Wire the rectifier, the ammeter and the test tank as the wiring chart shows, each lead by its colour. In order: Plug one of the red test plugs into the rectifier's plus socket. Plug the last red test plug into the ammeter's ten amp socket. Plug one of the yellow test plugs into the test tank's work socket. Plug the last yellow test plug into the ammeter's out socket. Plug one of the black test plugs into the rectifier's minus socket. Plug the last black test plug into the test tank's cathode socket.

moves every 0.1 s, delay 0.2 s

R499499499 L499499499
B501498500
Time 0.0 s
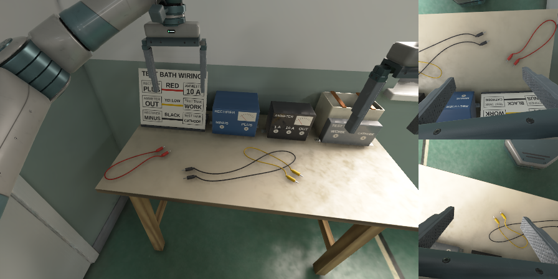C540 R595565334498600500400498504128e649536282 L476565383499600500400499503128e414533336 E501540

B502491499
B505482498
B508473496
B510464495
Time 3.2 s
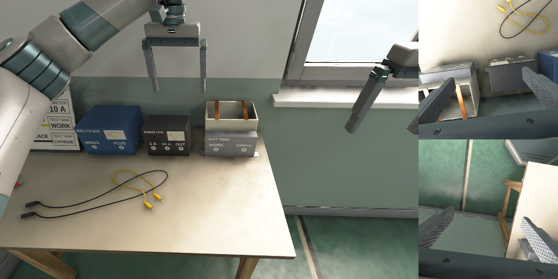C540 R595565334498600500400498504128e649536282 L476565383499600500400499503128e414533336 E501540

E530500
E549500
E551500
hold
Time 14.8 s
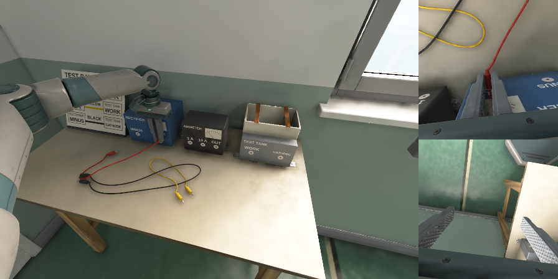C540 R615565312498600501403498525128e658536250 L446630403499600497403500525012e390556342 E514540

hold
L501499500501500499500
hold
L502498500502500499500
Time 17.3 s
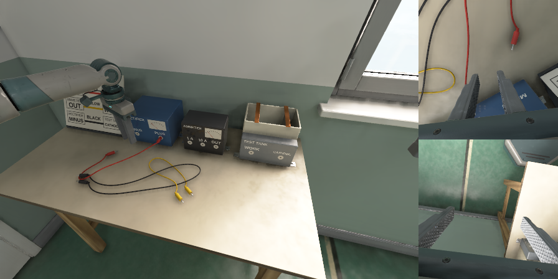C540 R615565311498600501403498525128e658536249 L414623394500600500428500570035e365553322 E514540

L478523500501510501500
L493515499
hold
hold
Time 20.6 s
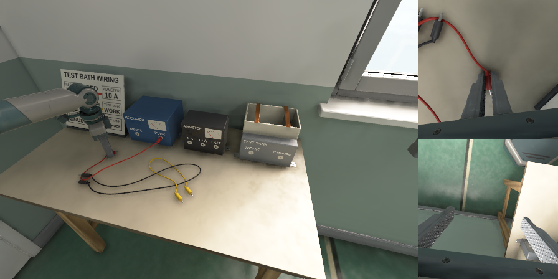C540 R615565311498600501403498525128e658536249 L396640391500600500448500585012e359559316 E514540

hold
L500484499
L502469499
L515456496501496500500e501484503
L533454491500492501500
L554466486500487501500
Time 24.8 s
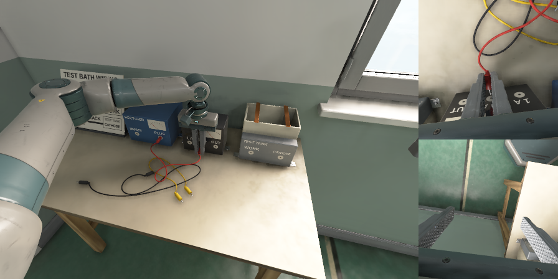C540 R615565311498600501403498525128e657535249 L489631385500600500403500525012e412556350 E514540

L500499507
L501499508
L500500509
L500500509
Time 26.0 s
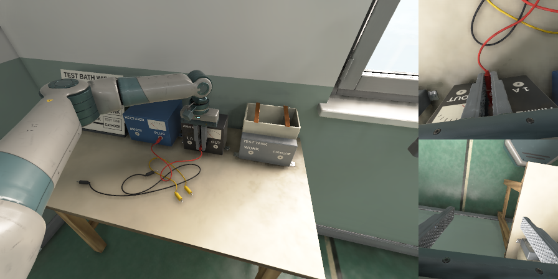C540 R615565312498600501403498525128e657536250 L491630391500600498403500526012e415557352 E514540

hold
L498500501500499500500
hold
L497500501
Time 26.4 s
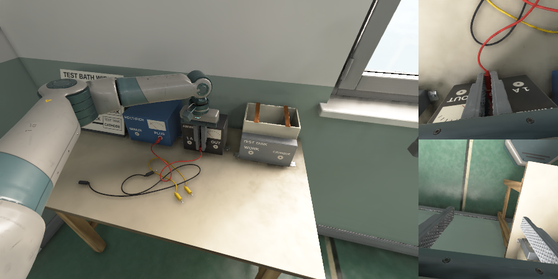C540 R615565311498600501403498525128e657535249 L490630390500600499403500526012e414557351 E514540

L496500501501499500500
L496500500
hold
hold
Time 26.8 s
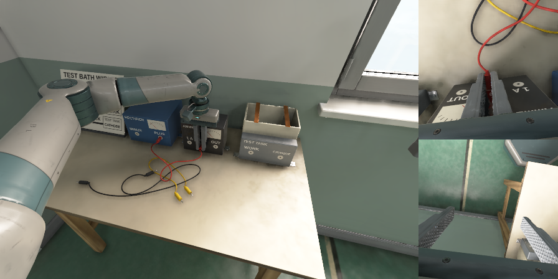C540 R615565311498600501403498525128e657535249 L490630390500600499403500526012e414557351 E514540

L499499499500500500500
hold
hold
hold
L499499499
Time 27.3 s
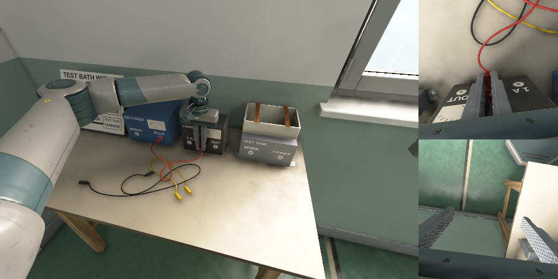C540 R615565311498600501403498525128e657535249 L490630390500600499403500526012e414557350 E514540

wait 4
L499499499500500500519
hold
hold
hold
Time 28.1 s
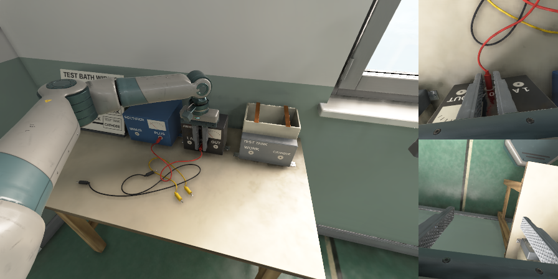C540 R615565311498600501403498525128e657535249 L490630390500600499403500526031e414557351 E514540

L498494497
L494483491501499501500
L491475479501506501504
L489475462500520500500
L487483450500537500500
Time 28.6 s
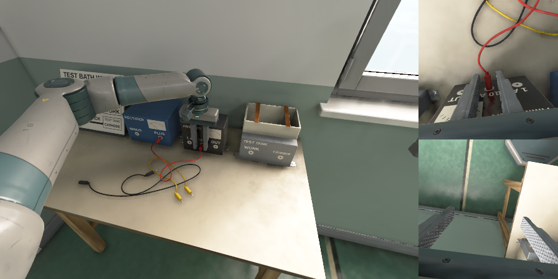C540 R615565311498600501403498525128e657535248 L489626387499600500404499526032e412555350 E514540

L486492447499552500500e473497491
L486497449499561500500e478499492
L487500452499566501500e479497492
L487500452499567501500
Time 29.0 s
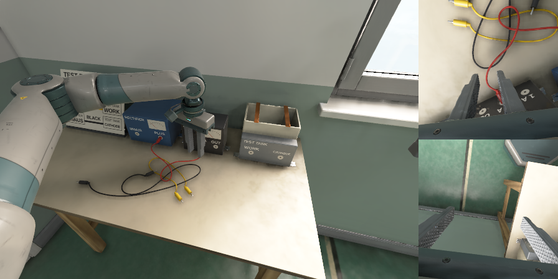C540 R615565311498600501403498525128e657536249 L485622371500600501429499570035e403553347 E514540

L486499452499567501500
L486498452499566500500
L485499452499566500500
L485504453499565500500e486504493
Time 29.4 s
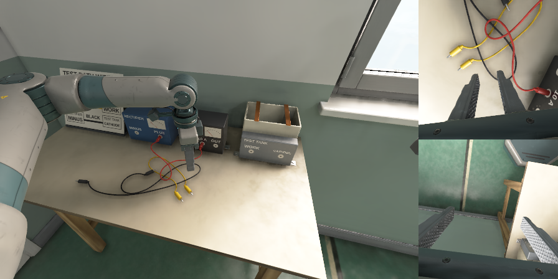C540 R615564311498600501403498525128e657535249 L481621355499600501499499600035e396551344 E514540

L486509454499564501500e488505495
L488516460499555501500e491506496
Re499501503 L491523470499538500500e493513497
L494523481499521500500
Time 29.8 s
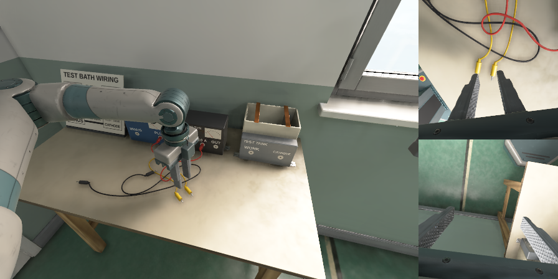C540 R615565311498600501403498525128e657535249 L476626339499600501571500571035e391554342 E514540

L497515491
hold
hold
hold
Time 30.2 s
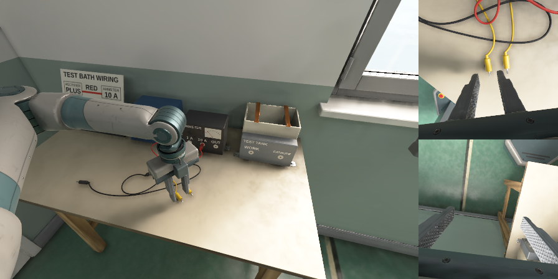C540 R615565311498600501403498525128e657535249 L475631336500600500579500562035e390557342 E514540

L496506504
L492512509500499500500
L490519512
L491521511
L494519507
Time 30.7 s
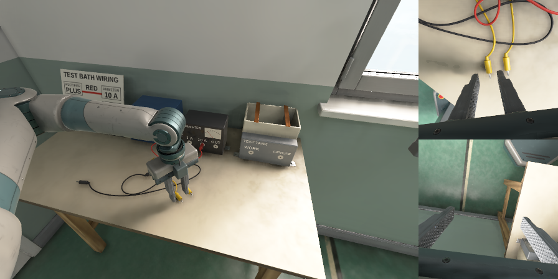C540 R615565311498600501403498525128e657535249 L473633337499600500578500562035e389559341 E514540

L496514503
hold
hold
L499500499
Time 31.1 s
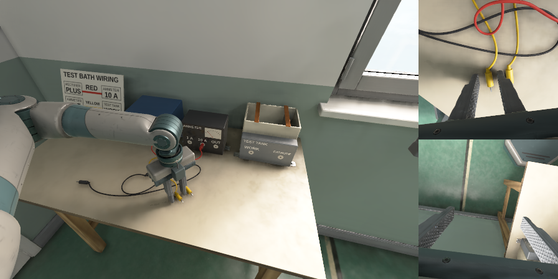C540 R615565311498600501403498525128e657535249 L471639340500600500578500562035e387562340 E514540

L499500499500499500492
hold
hold
hold
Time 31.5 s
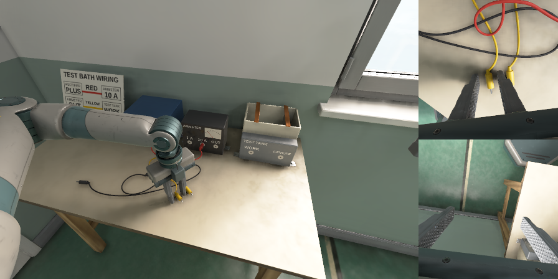C540 R615565311498600501403498525128e657535249 L471640340500600500578500563027e387563340 E514540

L500499500500500499474
hold
hold
L499499499
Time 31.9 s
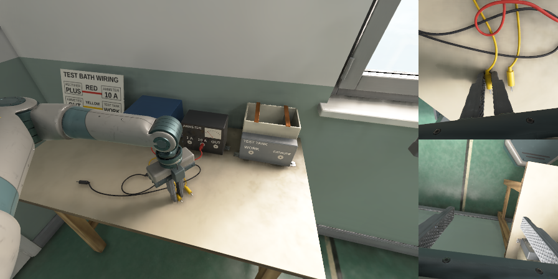C540 R615565311498600501403498525128e657535249 L471640340500600500578500563012e387563339 E514540

hold
hold
L499486499
L502473499500496500500
L514459503500482500500
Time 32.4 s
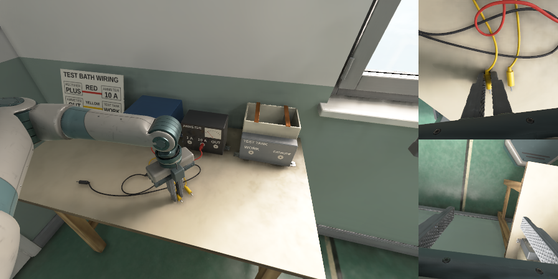C540 R615565311498600501403498525128e657535249 L471639340500600500578500563012e387562339 E514540

L530457507500466501500
L546467512500451501500e548481525
L555482515500442501500
L558494517500438500500
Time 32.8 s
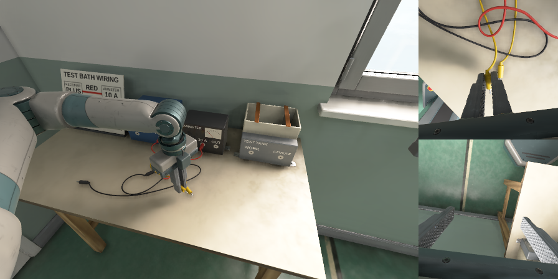C540 R615565311498600501403498525128e658535249 L479626342500600500555500584012e395556344 E514540

L558499518501436500500
L559500519501435499500
L561500520501435499500e562500514
L563498522501435499500
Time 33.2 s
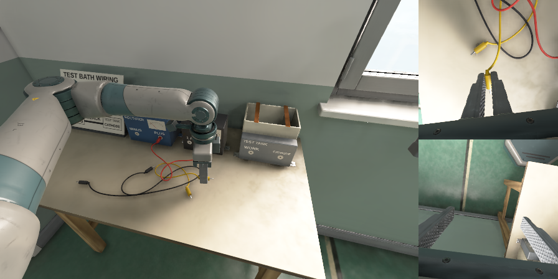C540 R615565311498600501403498525128e657535249 L499625348499600499485500599012e414555351 E514540

L564497522501436500500
L563501523501437500500
L560507525501442500500
L547514532502457499500
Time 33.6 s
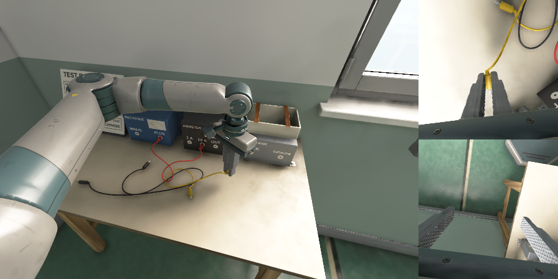C540 R615565311498600501403498525128e657535249 L521625356498600499421499562012e436555354 E514540

L532518538502473499500
L517514537
L509508530501495499500
L504502519
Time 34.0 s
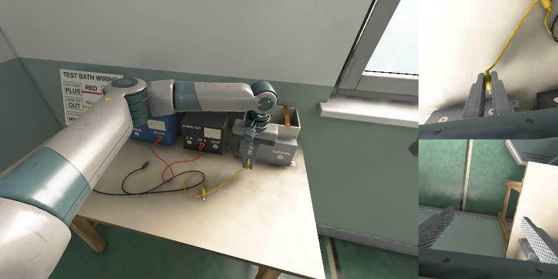C540 R615565311498600501403498525128e657535249 L534630368498600499403499526012e450559353 E514540

hold
hold
hold
hold
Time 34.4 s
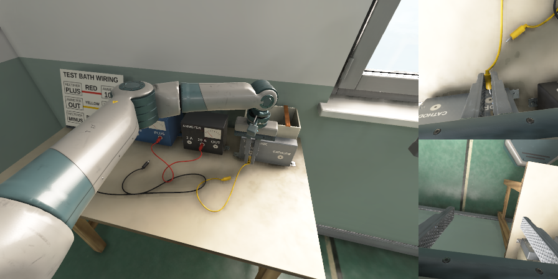C540 R615565311498600501403498525128e657535249 L535631372499600500403499525012e452559353 E514540

hold
hold
L500498501
L501497502
L502497504
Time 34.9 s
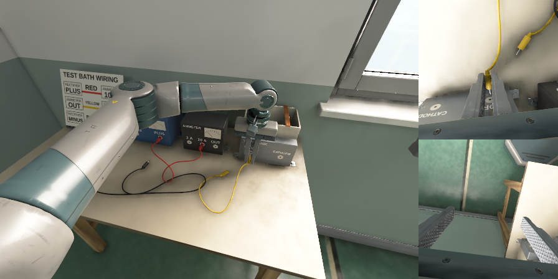C540 R615565311498600501403498525128e657535249 L536631373499600500403499525012e452559353 E514540

L502497505e505497499
L502498505e506498499
L501498506e505499499
L501499506e506500499
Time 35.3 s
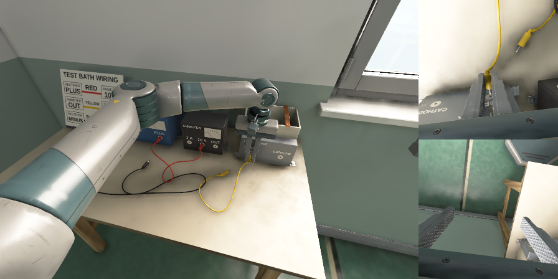C540 R615565311498600501403498525128e657535249 L536630374499600500403499525012e454559353 E514540

L500499506
L500499506
L500499507
L500499507
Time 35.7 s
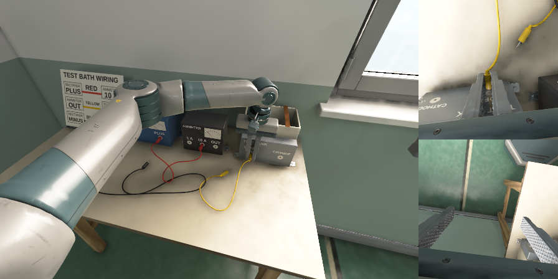C540 R615565311498600501403498525128e657535249 L537630376499600499403499525012e455558353 E514540

L500499507
L501499507
L501499508
L501499509
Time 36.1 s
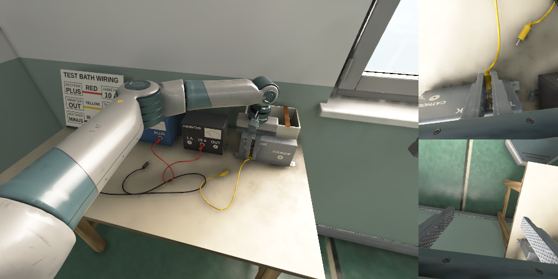C540 R615565311498600501403498525128e657535249 L537630378499600498403499525012e456559353 E514540

L501499509
L501499508
L499499500501500500500
hold
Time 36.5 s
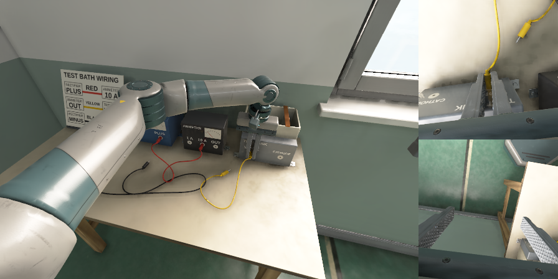C540 R615565311498600501403498525128e657536250 L538630379498600498403499525012e458559353 E514540

L499499500502500499500
L499499500501500499500
hold
hold
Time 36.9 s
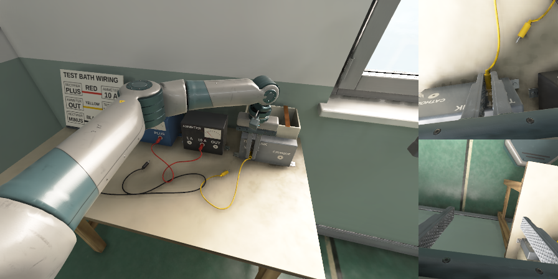C540 R615565311498600501403498525128e657535249 L538630378499600499403499525012e456559352 E514540

L499499500501500499500
L499499499
hold
hold
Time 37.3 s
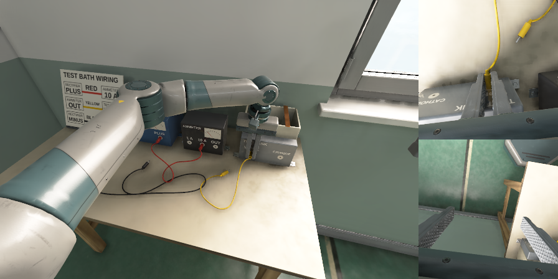C540 R615565311498600501403498525128e657535249 L538630378499600499403500525012e456559353 E514540

hold
L499499499500500500518
hold
hold
hold
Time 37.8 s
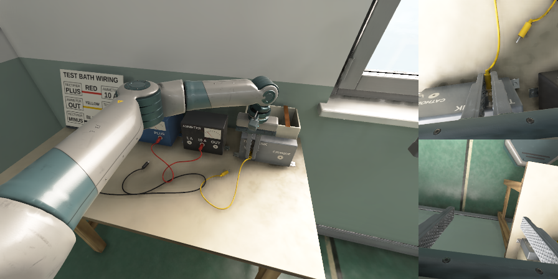C540 R615565311498600501403498525128e657535249 L538630378500600500403500525030e456559352 E514540

L498492497
L497480492
L489472483500508500504
L474475472500522500500
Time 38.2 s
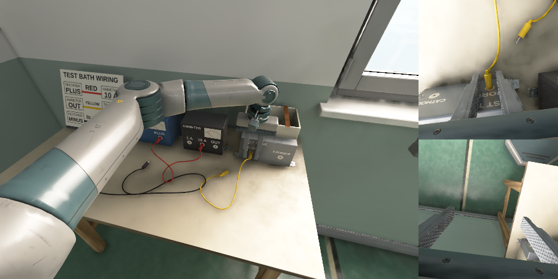C540 R615565311498600501403498525128e657535249 L537628377499600500403500525030e455558352 E514540

L456488469500538500500e453494504
L443504475500550500500e442500502
L445516484500548500500e448507500
L460524492499536500500e465513499
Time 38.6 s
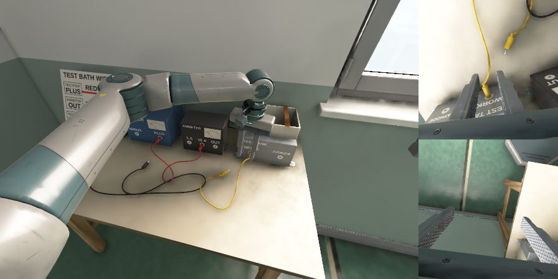C540 R615565311498600501403498525128e657535249 L526623369500600501418499557034e441554354 E514540

L479521496499521500500e484514499
L492513498
hold
hold
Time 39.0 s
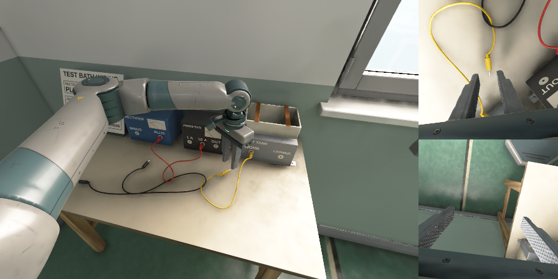C540 R615564311498600501403498525128e657535249 L517629367500600500441500580034e432558353 E514540

hold
hold
L494506497
L490513494
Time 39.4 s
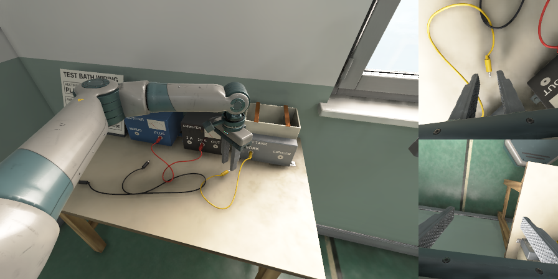C540 R615565311498600501403498525128e657535249 L516630367500600500441500581034e432558353 E514540

L488519492
L489521493
L492519494
L494515496
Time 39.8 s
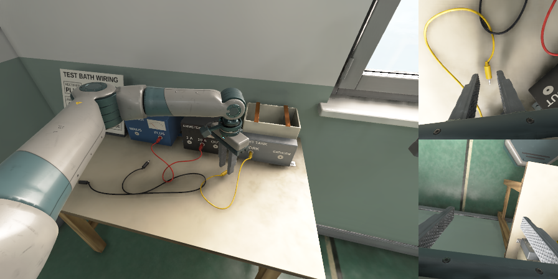C540 R615565311498600501403498525128e657535249 L513635365500600500441500581034e429561353 E514540

hold
L498503498
hold
L499500499500500500492
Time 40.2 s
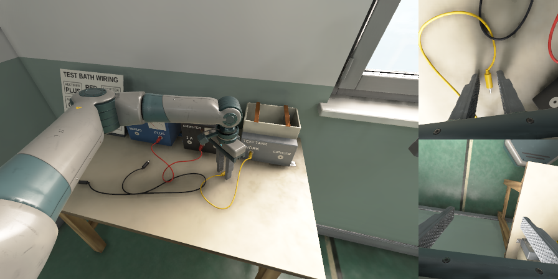C540 R615565311498600501403498525128e657535249 L512639364500600500441500581034e427564353 E514540

hold
hold
hold
L499499499500500500474
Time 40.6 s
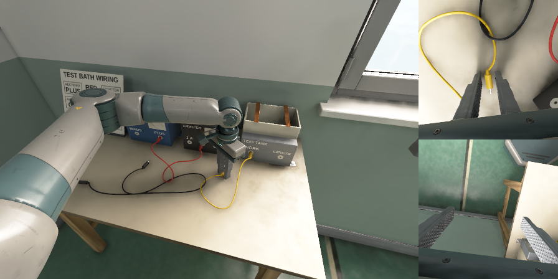C540 R615565311498600501403498525128e657535249 L512639364500600500441500581026e427564353 E514540

hold
hold
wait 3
L498489499500499500500
L496478500500496500500
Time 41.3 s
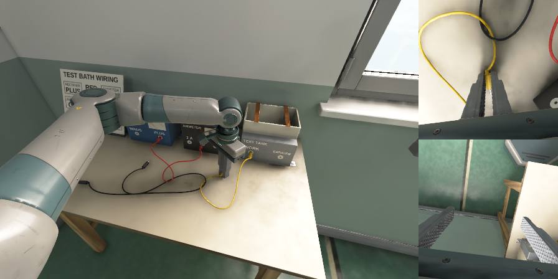C540 R615565311498600501403498525128e657535249 L512639364500600500441500581012e427564353 E514540

L487469503500482500500
L476468507500467500500
L465477514500454500500e472486496
L462488522500451500500
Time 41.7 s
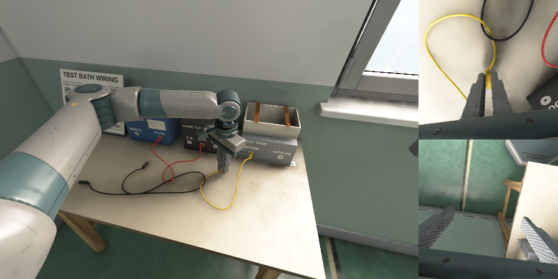C540 R615565311498600501403498525128e657535249 L509631365500600500428499570012e424560353 E514540

L474498531500461500500
L490503536500475500500
L501504533500488500500
L505502526
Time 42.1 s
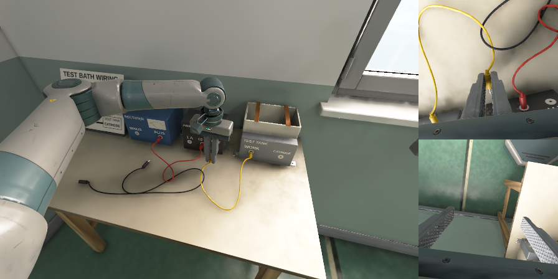C540 R615564311498600501403498525128e657535249 L500628374500600499404500529012e418558351 E514540

L503500515
L501499507501500500500
hold
hold
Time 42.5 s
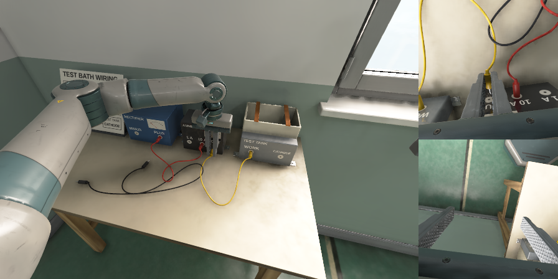C540 R615564311498600501403498525128e657535249 L501629381499600500403500525012e421558352 E514540

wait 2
L501499500
L503499501
L505499502
L504499503
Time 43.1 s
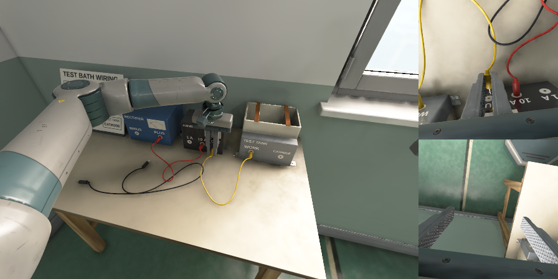C540 R615564311498600501403498525128e657535249 L502629382499600500403499525012e421558352 E514540

L502498505
L501498505
L501499506
L501499505
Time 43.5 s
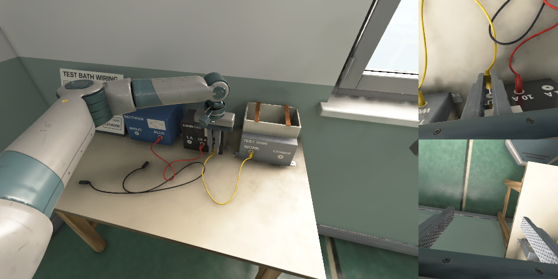C540 R615564311498600501403498525128e657535249 L503629383499600500403499525012e423558352 E514540

L501499506
L501499506
L502499506
L502499506
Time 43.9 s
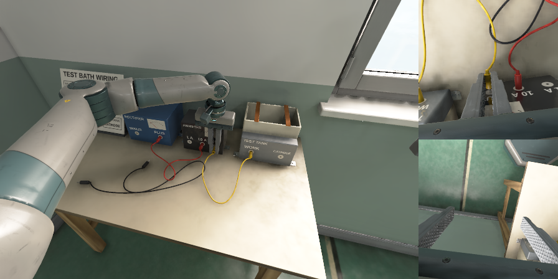C540 R615564311498600501403498525128e657535249 L504629385499600499403499525012e425558353 E514540

L502499506
L503499507
L503500508
L503500509
